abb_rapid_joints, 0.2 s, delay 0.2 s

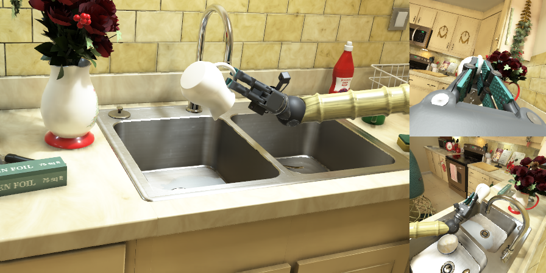R joints 96 79 71 99 51 -52 -137, 779 -438 1133, 53 71 47, 80 -60 0, 11. Torso joints 584. Camera 400 843 1549, 30 -87 -40, -92 -37 10
MoveAbsJ [96.5,78.9,70.8,98.9,51.1,-52.1,-136.9], vmax, fine, tool0;
g_MoveTo 10.5;
Set_torso [583.8];

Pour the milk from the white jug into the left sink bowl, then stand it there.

MoveAbsJ [99.0,80.2,70.2,99.8,46.6,-48.0,-132.2], vmax, fine, tool0;
g_MoveTo 0.0;
